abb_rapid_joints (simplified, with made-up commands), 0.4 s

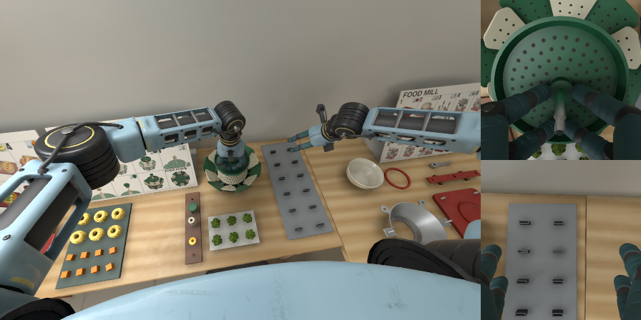R joints 98 72 -123 114 -121 48 -37, 495 -319 174, 42 2 -91, 4 -100 0, 112, tips 18 -66 131, 19 65 131, -19 65 132, -19 -65 131. L joints 76 5 -99 72 -101 77 -28, 472 -34 138, 1 1 -100, -13 -99 -1, 18, tips 19 17 131, 19 -17 130, -19 -8 127, -19 7 127. Torso joints 836. Base. Head -9 57. Camera 123 -12 702, 53 -8 -84, -15 -99 0
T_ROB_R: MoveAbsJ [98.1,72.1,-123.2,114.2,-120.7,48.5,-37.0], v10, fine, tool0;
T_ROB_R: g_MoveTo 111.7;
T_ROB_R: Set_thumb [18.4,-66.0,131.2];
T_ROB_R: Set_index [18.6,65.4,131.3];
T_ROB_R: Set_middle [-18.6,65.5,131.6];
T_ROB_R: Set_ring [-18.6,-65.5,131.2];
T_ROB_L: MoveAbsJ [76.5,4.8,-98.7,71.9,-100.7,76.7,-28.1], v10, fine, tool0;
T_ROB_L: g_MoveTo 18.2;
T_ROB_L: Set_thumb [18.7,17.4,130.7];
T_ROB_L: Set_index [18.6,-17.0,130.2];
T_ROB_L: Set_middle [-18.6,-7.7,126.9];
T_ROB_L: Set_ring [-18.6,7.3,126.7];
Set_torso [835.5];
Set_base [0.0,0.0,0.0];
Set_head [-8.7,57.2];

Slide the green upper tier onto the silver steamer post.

T_ROB_R: MoveAbsJ [98.1,72.0,-123.2,114.0,-120.5,48.4,-37.1], v10, fine, tool0;
T_ROB_R: Set_thumb [18.4,-65.6,131.2];
T_ROB_R: Set_index [18.6,66.0,131.7];
T_ROB_R: Set_middle [-18.6,65.9,131.4];
T_ROB_R: Set_ring [-18.6,-65.9,131.6];
T_ROB_L: MoveAbsJ [76.3,4.6,-98.8,71.3,-100.7,76.5,-28.5], v10, fine, tool0;
T_ROB_L: g_MoveTo 3.5;
T_ROB_L: Set_thumb [18.7,11.0,128.8];
T_ROB_L: Set_index [18.6,-6.2,126.2];
T_ROB_L: Set_middle [-18.6,-7.0,126.1];
T_ROB_L: Set_ring [-18.6,6.7,126.1];
Set_base [-0.1,0.2,0.0];
Set_head [-8.6,57.2];
